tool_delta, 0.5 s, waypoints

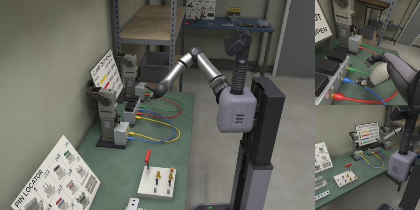R -43 915 1749, -55 81 22, 37 -1 93, 44, tips 13 11 104, 20 67 105, 6 67 105, -8 34 55. Base. Camera 1893, 0 48 88, 100 -1 0

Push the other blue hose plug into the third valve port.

R492505467494527509500t500500500i501501500m500500500r500500500 B500500500
